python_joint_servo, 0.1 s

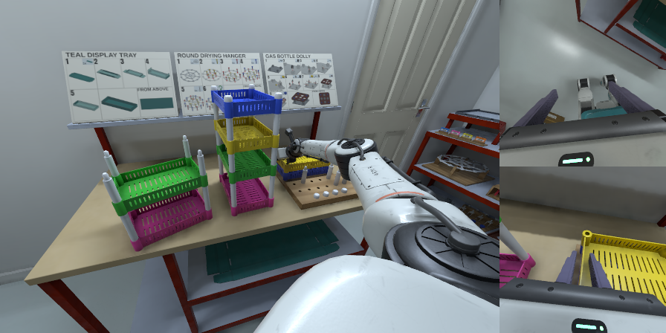R joints 78 69 -106 35 -63 20 -7, 554 -832 80, 64 -45 -62, -57 -82 0, 30. L joints 101 36 -71 130 -66 103 -81, 281 117 232, 0 0 -100, 0 -100 0, 128. Torso joints 355. Base. Head -51 30. Camera 127 -70 529, 55 -67 -50, -77 -63 0
right.servo_j([1.364, 1.213, -1.851, 0.604, -1.104, 0.343, -0.128])
right.gripper.move(0.030)
left.servo_j([1.763, 0.627, -1.243, 2.273, -1.159, 1.794, -1.422])
left.gripper.move(0.128)
torso.move(0.355)
base.move(0.000, 0.000, 0.000)
head.move(-0.884, 0.523)

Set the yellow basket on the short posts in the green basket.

right.servo_j([1.365, 1.213, -1.852, 0.604, -1.105, 0.344, -0.127])
right.gripper.move(0.001)
